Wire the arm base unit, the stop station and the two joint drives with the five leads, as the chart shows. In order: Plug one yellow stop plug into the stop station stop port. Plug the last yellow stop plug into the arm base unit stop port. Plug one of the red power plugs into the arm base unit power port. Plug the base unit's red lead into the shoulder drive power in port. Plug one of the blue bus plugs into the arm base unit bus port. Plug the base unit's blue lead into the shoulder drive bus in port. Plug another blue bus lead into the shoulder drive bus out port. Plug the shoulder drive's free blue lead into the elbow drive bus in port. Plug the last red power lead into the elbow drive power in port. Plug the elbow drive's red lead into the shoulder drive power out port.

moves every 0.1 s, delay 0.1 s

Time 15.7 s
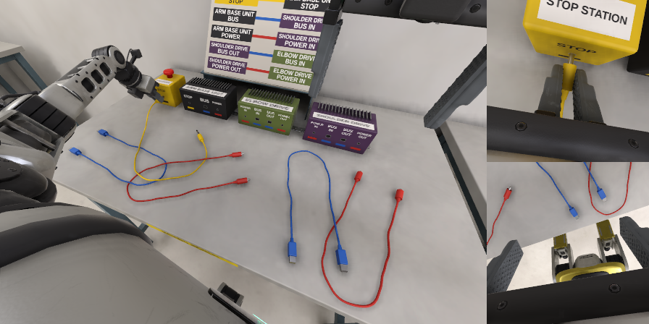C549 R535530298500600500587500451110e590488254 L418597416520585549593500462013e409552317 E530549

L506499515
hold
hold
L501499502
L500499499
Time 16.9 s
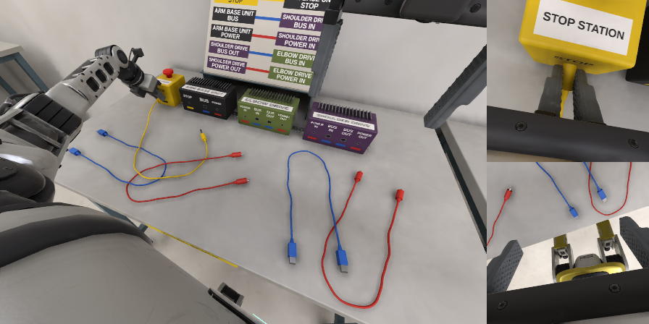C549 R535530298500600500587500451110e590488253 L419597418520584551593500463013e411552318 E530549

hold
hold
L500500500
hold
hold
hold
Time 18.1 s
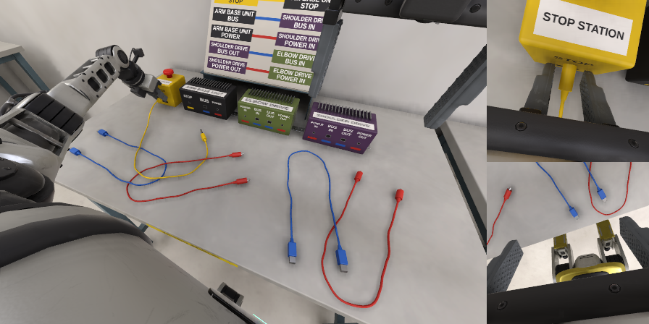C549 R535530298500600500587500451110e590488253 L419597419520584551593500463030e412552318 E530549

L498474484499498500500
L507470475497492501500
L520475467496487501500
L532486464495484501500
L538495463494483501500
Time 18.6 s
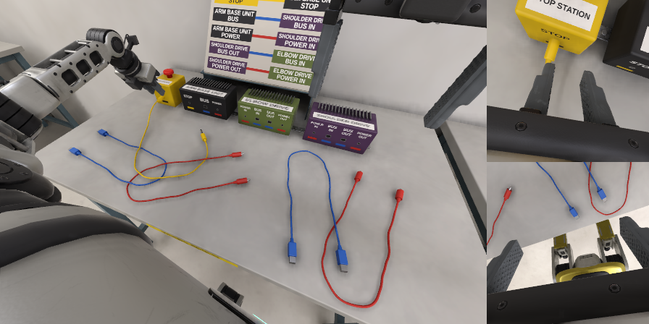C549 R535530298500600500587500451110e590488253 L424585407512586550597500476030e401546311 E530549

L541500464494483500500
L541502464495483500500
L541502464495483500500
L541503464495483500500
L541507465495483499500
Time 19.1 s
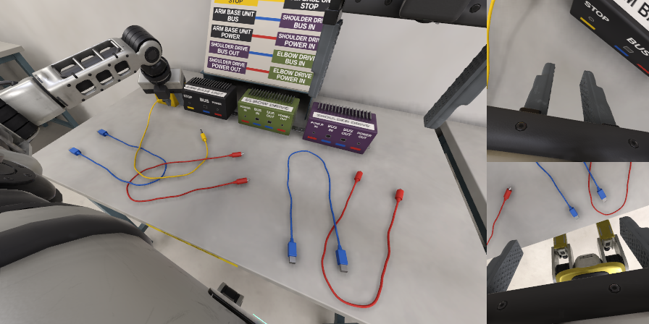C549 R535530298500600500587500451110e590488253 L448585386495591542599500510030e402548311 E530549

L539512466495483499500
L534516470495485499500
L528518476496487499500
L520516483497490499500
L514513488498493499500
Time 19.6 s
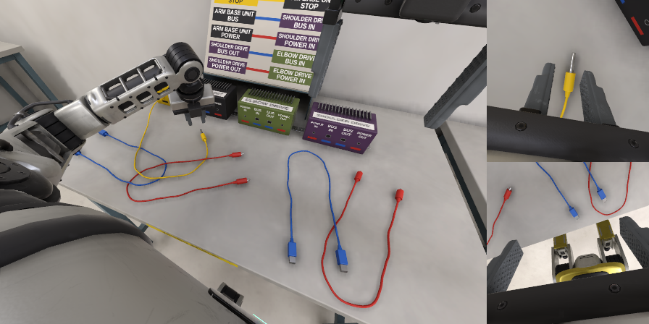C549 R535530298500600500587500451110e590488253 L464593371487593533593500536030e412559316 E530549

L507507494
hold
hold
L500512500e498500499
L500523501e497503496
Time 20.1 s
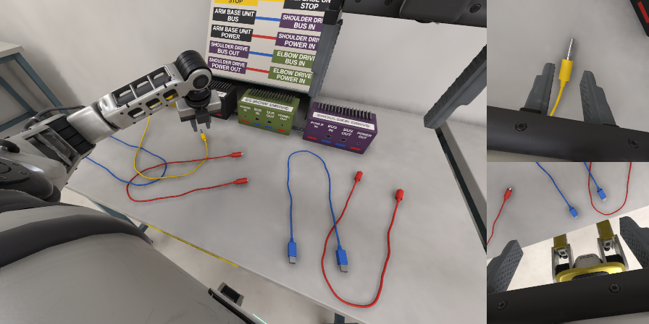C549 R535530298500600500587500451110e590488253 L466595370487594532592500538030e414560316 E530549

L499525501
L500520500
L500514500
L500508500
hold
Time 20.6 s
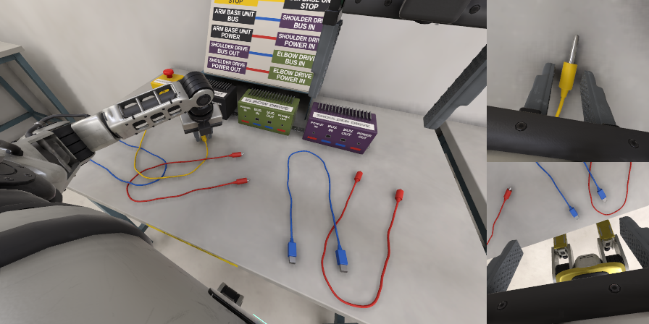C549 R535530298500600500587500451110e590488253 L466606370487594532592500538030e413563314 E530549

hold
L500501500499500500470
hold
hold
hold
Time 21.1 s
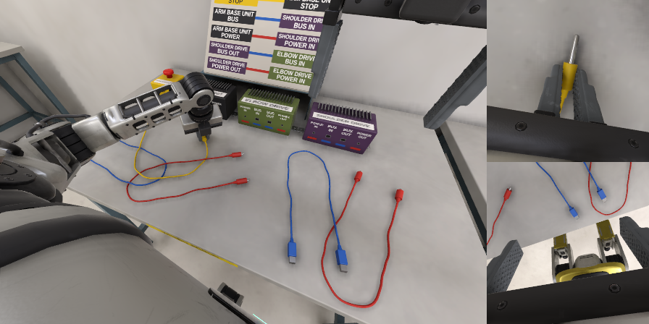C549 R535530298500600500587500451110e590488253 L466606370487594531592500538014e413563314 E530549

L500499500
L498489502500502500500
L495477506500506500500
L491470510500512500500
L487469513500516500500
L482473516500519500500
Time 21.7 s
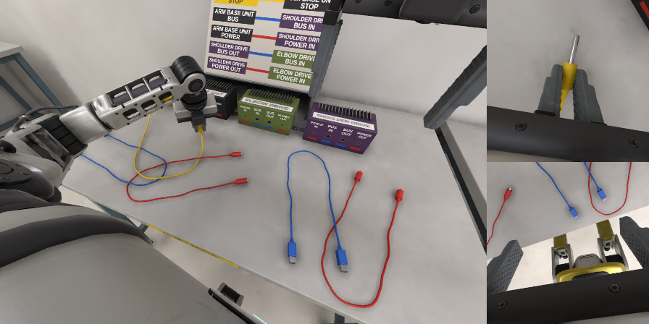C549 R535530298500600500587500451110e590488253 L463596373491594533596500526014e411559315 E530549

L477479518500519500500
L473487520500519500500
L471495521500519500500
L472502523501520500500
L475506524501519500500
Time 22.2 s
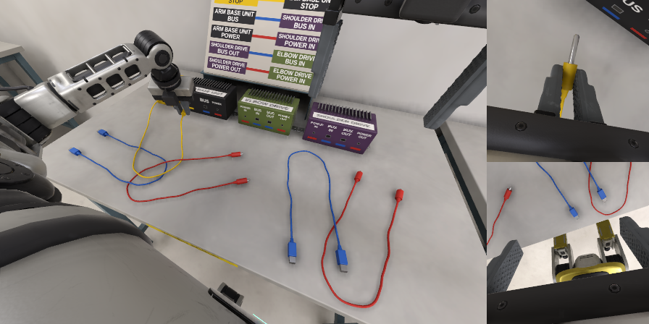C549 R535530298500600500587500451110e591488253 L450589383503594534600500491014e402549312 E530549

L482512523500517500500
L491515521500515500500
L498516517500512500500
L501513512500508500500
L502509508501504500500
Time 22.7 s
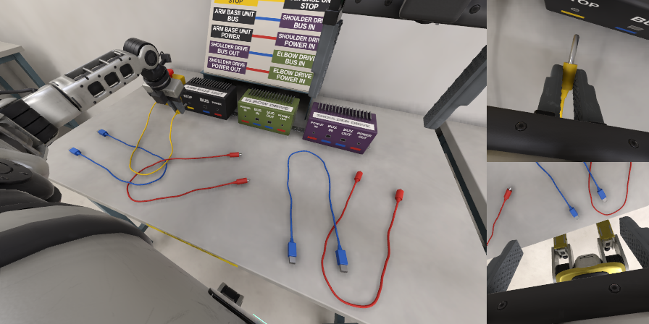C549 R535530298500600500587500451110e591488253 L444596394512594531594499465014e404550312 E530549

L502506505
L501504502
hold
hold
hold
L498499506
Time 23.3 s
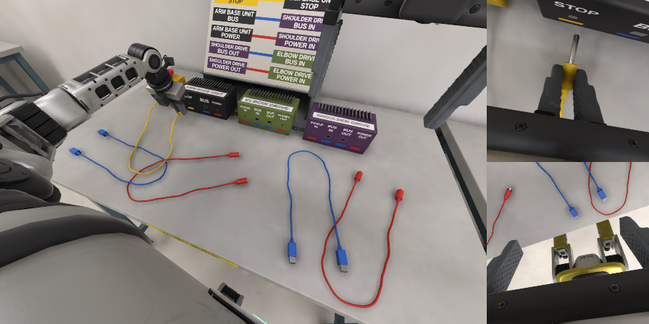C549 R535530298500600500587500451110e591488253 L445598396513594532593500463014e406552314 E530549

L497499511499500501500
L499499511
L502499509
L503499508
L504500509
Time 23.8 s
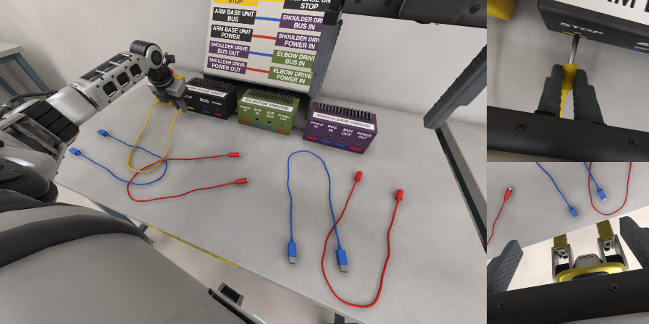C549 R535530298500600500587500451110e590488253 L444597400512594531593500463014e411554317 E530549

L504500511
L504500511
L505500512
L505500512
L505500514
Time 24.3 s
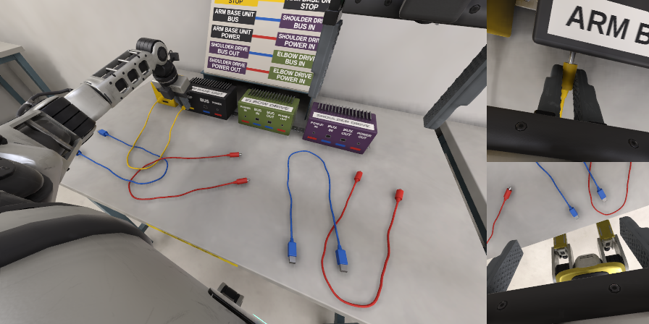C549 R535530298500600500587500451110e591488254 L446598405512595530593500463014e416554321 E530549

L507500517
hold
hold
L502500504
L501500500
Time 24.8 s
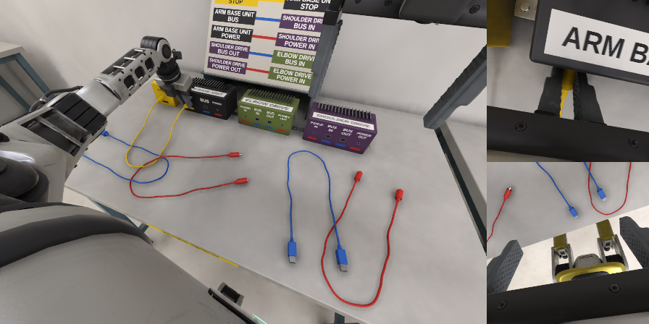C549 R535530298500600500587500451110e591488254 L447598408512595529593500463014e420554323 E530549

L500500499
L500499498
L500499498501500499500
hold
hold
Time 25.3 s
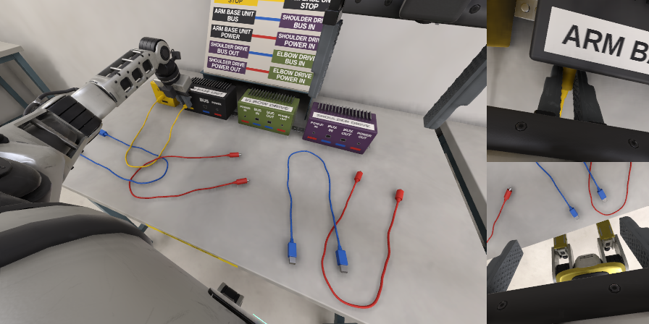C549 R535530298500600500587500451110e591488253 L447598407512594532593500463014e418554321 E530549

L500499499500500500500
hold
hold
hold
L500500500
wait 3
L500500500500500500517
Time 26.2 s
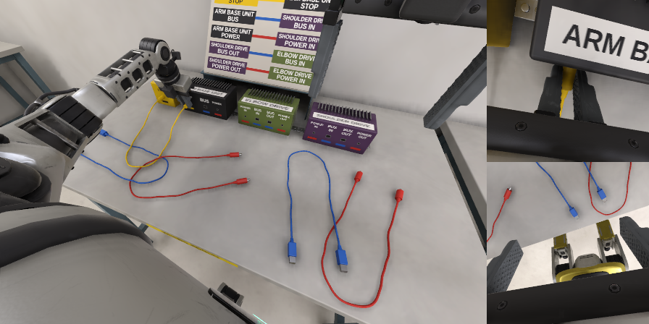C549 R535530298500600500587500451110e591488253 L447598407512594532593500463014e418554321 E530549

hold
hold
L499492496
L497480490500501500500
L501474482500505500500
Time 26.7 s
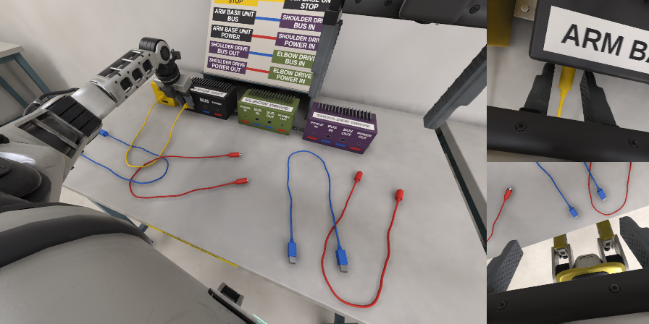C549 R535530298500600500587500451110e590488253 L447597406512594532593500463031e417554321 E530549

L510474474499512500500
L518481470499517500500
L524489468500519500500
L528495467500519499500
L530498467499518499500
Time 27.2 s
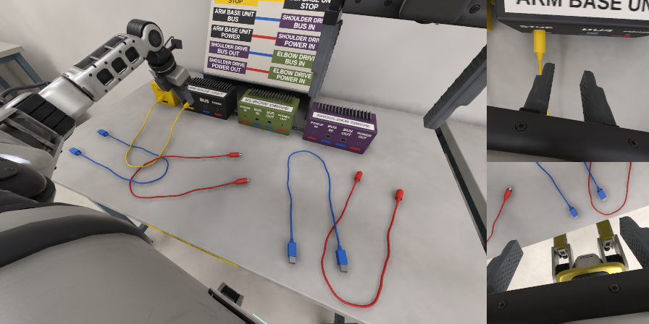C549 R535530298500600500587500451110e590488253 L453586393518594528583501444031e408551316 E530549

L531500467499518500500
L531501467500519500500
L530501467500519500500
L530500468499518499500
L530501468499518500500
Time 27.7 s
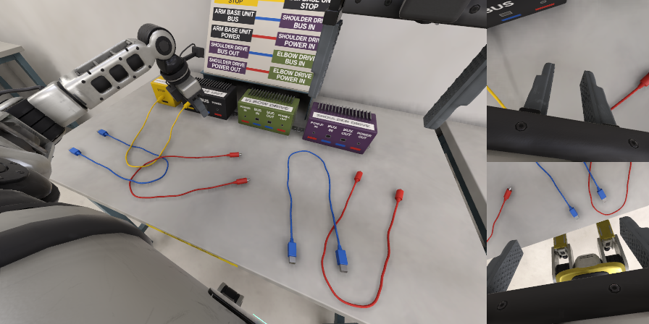C549 R535530298500600500587500451110e591488253 L469585376527594521559501419031e406551314 E530549

L529504467499518500500
L528507468500518499500
L528511469500518499500
L526514472500517500500
L522516476500515500500
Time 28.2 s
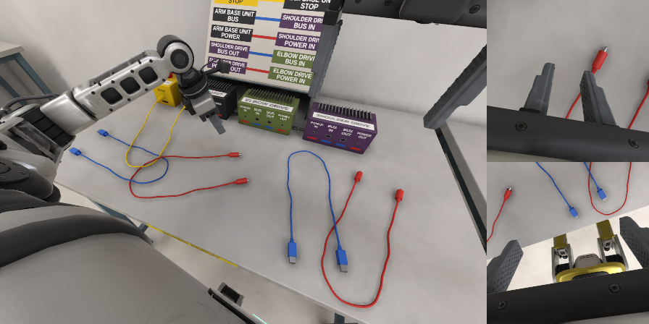C549 R535530298500600500587500451110e591488253 L485588359533594510530500405031e409555315 E530549

L516514482500512500500
L511511487499509500500
L506507492499505500500
hold
hold
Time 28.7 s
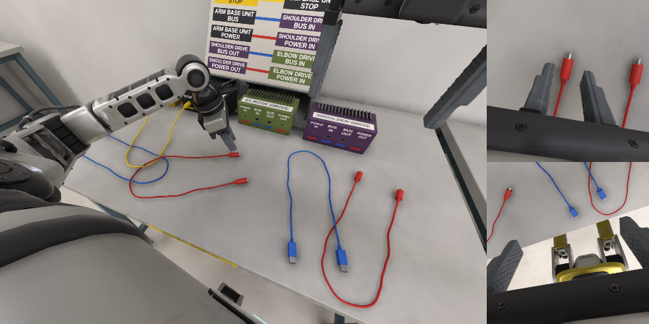C549 R535530298500600500587500451110e590488253 L493595350534594503510500401031e412559315 E530549

L500502500
L501512500
L501522500500501500500
L500524500
L500520500
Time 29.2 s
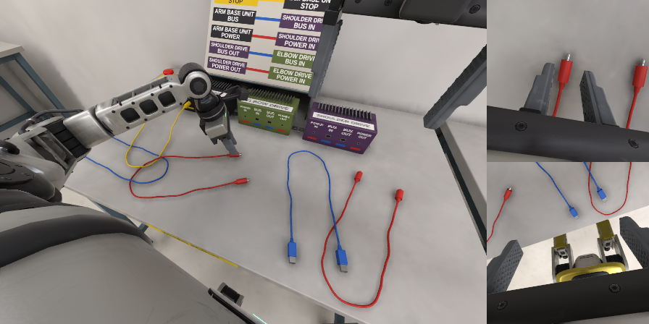C549 R535530298500600500587500451110e590488253 L493599350534594503510500400031e412561314 E530549

L500513500
L500508500
hold
hold
L500501500500500500469
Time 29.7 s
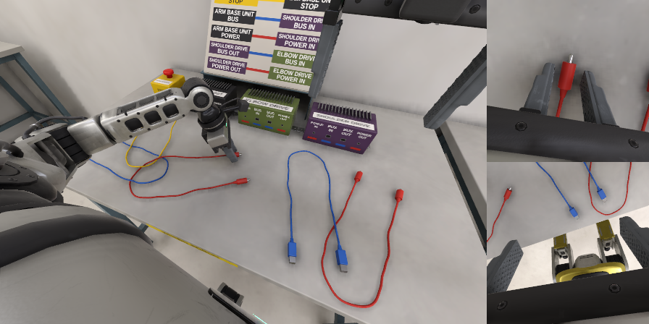C549 R535530298500600500587500451110e591488254 L493606350534594503509500400031e412563313 E530549

hold
hold
hold
L500499500500499500500
L499491502500498500500
L497481506500495500500
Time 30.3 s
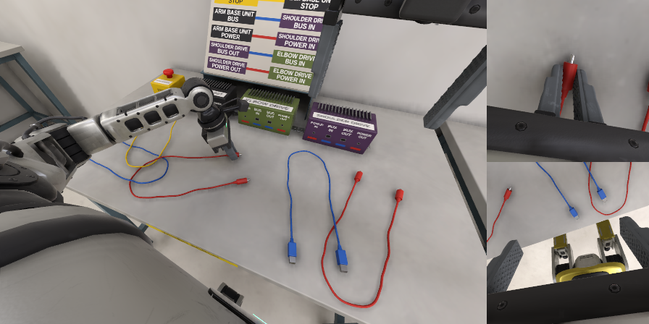C549 R535530298500600500587500451110e590488253 L493606350534594503510500400013e412563313 E530549

L495476510500490500500
L494476513500485500500
L492478515500483500500
L490481517500483500500
L487485520500482500500
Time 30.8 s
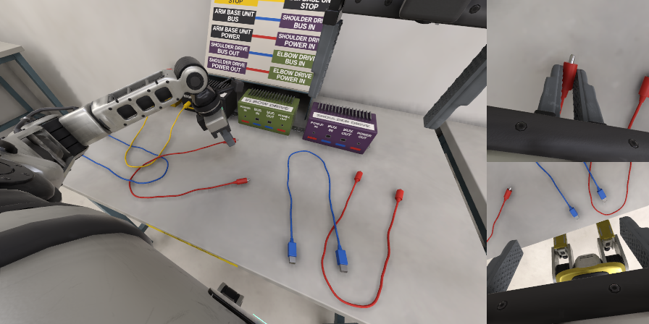C549 R535530298500600500587500451110e590488253 L490595355533594510530500404013e411559315 E530549

L486488522500482500500
L485492522500482500500
L484495523500482500500
L483497523500483500500
L483500523501483500500
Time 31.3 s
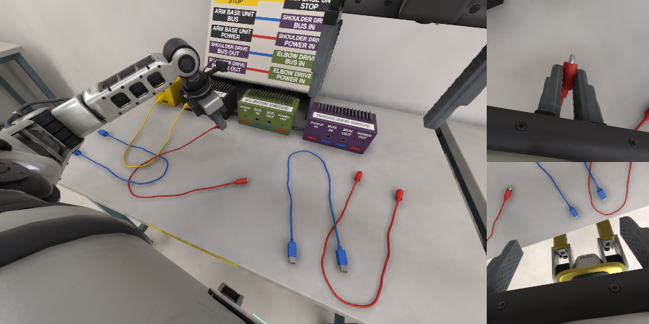C549 R535530298500600500587500451110e590488253 L482589366528594520559500419013e410557315 E530549

L484502524501482501500
L486504524500482501500
L488507524500482500500
L490510523500483500500
L494511521500484500500
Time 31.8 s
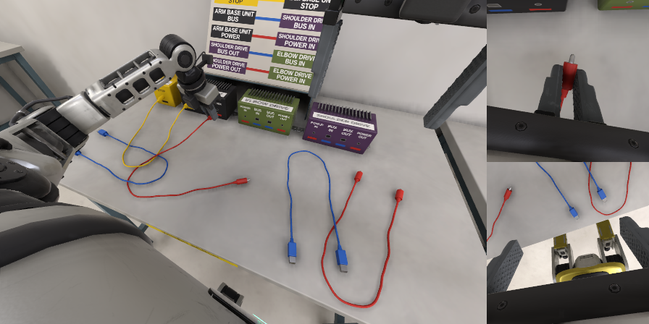C549 R535530298500600500587500451110e590488253 L474590379519594528582500443013e412557317 E530549

L498512517501486500500
L500511513501490500500
L501510510500494500500
L502508507500497500500
L501506504
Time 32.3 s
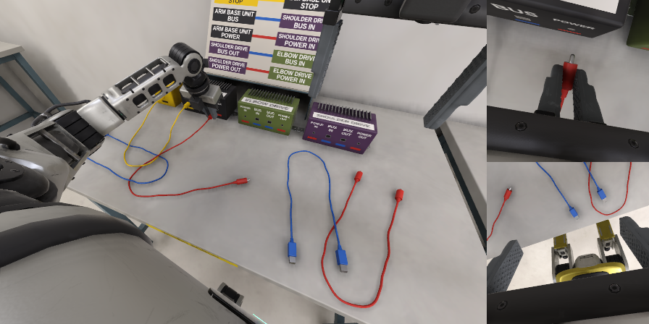C549 R535530298500600500587500451110e591488253 L473596388513594531592500462013e418560319 E530549

L500502502
hold
L501500500
hold
hold
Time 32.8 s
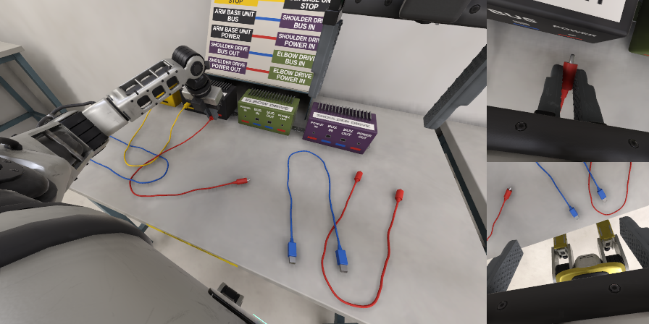C549 R535530298500600500587500451110e590488253 L473598389513594532593500463013e419561319 E530549

hold
L500499507
L500499513
L501499512
L502500509
L503500508
